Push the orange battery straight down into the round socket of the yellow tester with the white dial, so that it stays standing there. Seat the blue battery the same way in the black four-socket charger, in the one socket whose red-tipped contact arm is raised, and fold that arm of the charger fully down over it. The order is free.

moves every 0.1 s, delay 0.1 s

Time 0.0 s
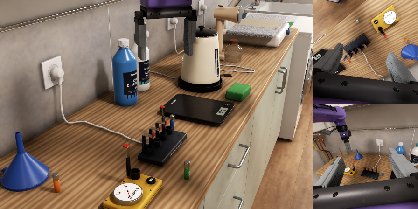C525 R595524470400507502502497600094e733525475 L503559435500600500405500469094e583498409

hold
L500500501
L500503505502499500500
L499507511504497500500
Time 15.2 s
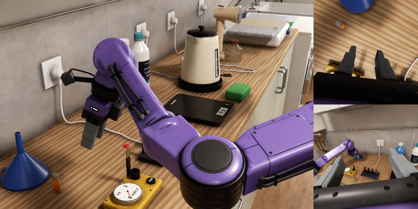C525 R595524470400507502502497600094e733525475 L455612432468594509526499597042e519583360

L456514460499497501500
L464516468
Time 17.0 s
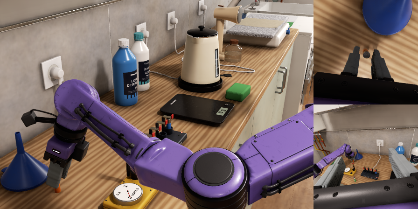C525 R595524470400507502502497600094e733525475 L441628421467594508523500597028e520587360

hold
hold
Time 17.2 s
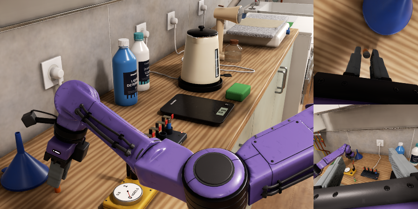C525 R595524470400507502502497600094e733525475 L441629421467594508523500597013e520587360

hold
hold
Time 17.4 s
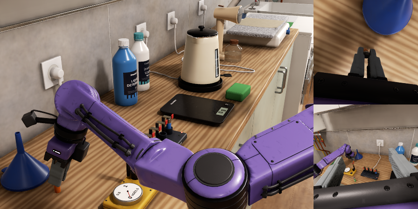C525 R595524470400507502502497600094e733525475 L441629421467594508523500597012e520587360

hold
L505490497
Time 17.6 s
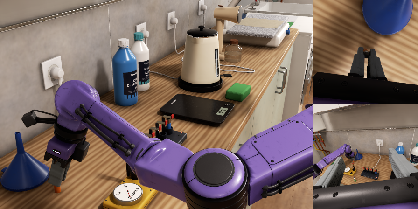C525 R595524470400507502502497600094e733525475 L441629421467594508523500597012e520587360

L513480494
L528471489500503500500
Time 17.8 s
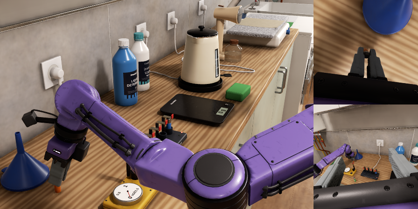C525 R594524470400507502502497600094e733525475 L442627420467594508523500597012e520587359

L543468485500505500500
L556470482500508500500
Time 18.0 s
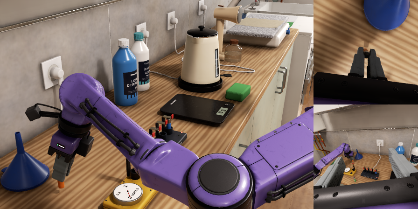C525 R594524470400507502502497600094e733525475 L447622418467594509525500597012e523589355

L564474481500510500500
L568478484499511499500
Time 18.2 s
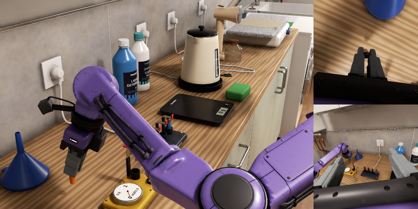C525 R595524470400507502502497600094e733525475 L456618416467594511530500595012e527592349

L570481489499511499500
L570485499499511499500
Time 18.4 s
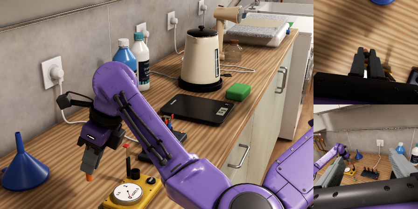C525 R595524470400507502502497600094e733525475 L467614414467594512536500593012e531594344

L567490509499510499500
L556496521500508499500
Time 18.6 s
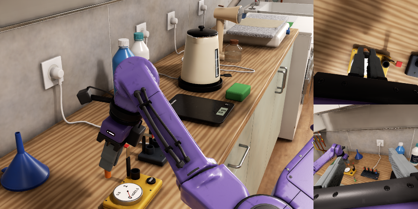C525 R595524470400507502502497600094e733525475 L477612414468594514541500591012e535594341

L542502529
L525508531
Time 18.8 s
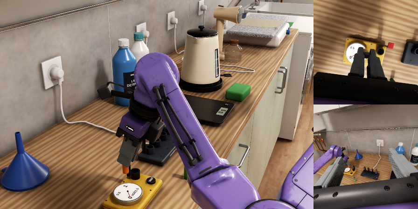C525 R595524470400507502502497600094e733525475 L485612418469594515544500590012e535595340

L512511528
L505509520
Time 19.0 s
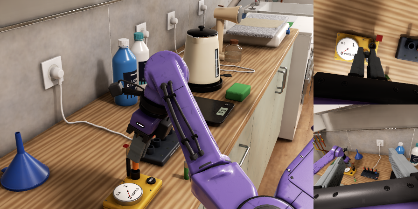C525 R595524470400507502502497600094e733525475 L487614423469594515544500590012e533594342

hold
hold
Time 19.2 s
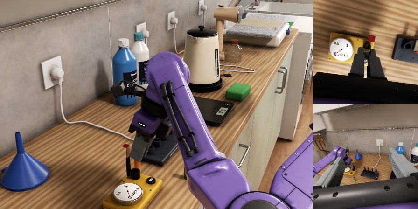C525 R595524470400507502502497600094e733525475 L488615425470594515544500590012e532594344

hold
hold
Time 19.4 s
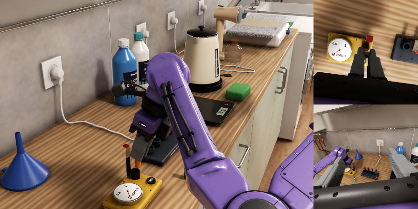C525 R595524470400507502502497600094e733525475 L488615425470594515544500590012e532594344

hold
L499500500
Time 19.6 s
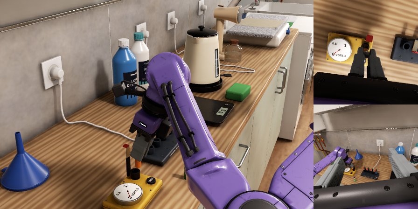C525 R595524470400507502502497600094e733525475 L488615425470594515544500590012e532594344

L498501501
L496502502
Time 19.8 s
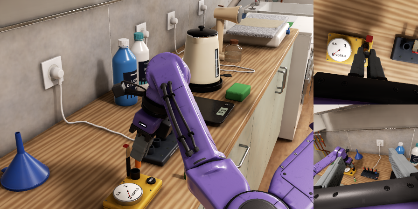C525 R595524470400507502502497600094e733525475 L488615425470594515544500590012e532594344

L495504502
L495505503
